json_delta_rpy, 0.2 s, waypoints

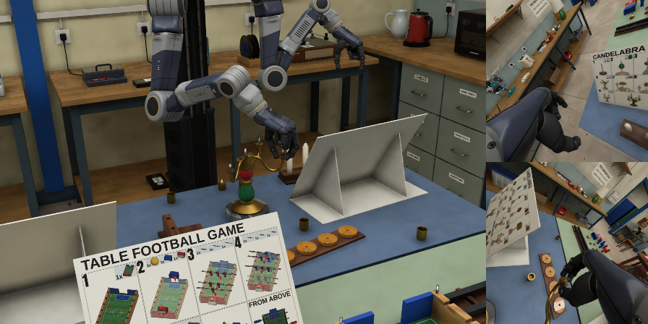R 490 -174 258, 4 3 -100, 84 55 5, 15, tips 15 31 124, 23 62 126, 5 59 125, -10 43 56, -22 42 51. L 304 400 367, 0 0 -100, -88 -47 0, 43, tips 15 -7 124, 15 -87 126, 6 -44 74, -10 -40 66, -21 -39 60. Base. Camera 1387 -1201 811, -66 64 -39, 71 71 -3

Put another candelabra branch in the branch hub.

{"right": {"position": {"x": -45.3, "y": 59.7, "z": -12.9}, "rotation": {"roll": 0.6, "pitch": -0.4, "yaw": -9.9}, "grip": 0.01, "thumb": {"thumb_x": 2.0, "thumb_y": 25.0, "thumb_z": -10.0}, "index": {"index_x": -1.7, "index_y": -14.6, "index_z": -5.1}, "middle": {"middle_x": 0.2, "middle_y": -9.8, "middle_z": -4.2}, "ring": {"ring_x": -0.1, "ring_y": 0.3, "ring_z": -0.3}, "little": {"little_x": 0.6, "little_y": -0.4, "little_z": 0.3}}, "left": {"position": {"x": -0.3, "y": -0.3, "z": 0.3}, "rotation": {"roll": -0.2, "pitch": -0.2, "yaw": 0.0}, "thumb": {"thumb_x": 0.0, "thumb_y": 0.3, "thumb_z": 0.0}, "index": {"index_x": 0.0, "index_y": -0.2, "index_z": 0.0}, "middle": {"middle_x": 0.0, "middle_y": 0.0, "middle_z": 0.1}, "ring": {"ring_x": 0.0, "ring_y": 0.0, "ring_z": 0.1}, "little": {"little_x": 0.3, "little_y": 0.0, "little_z": 0.1}}, "base": {"forward": -0.3, "left": 0.0, "turn_left": 0.0}}
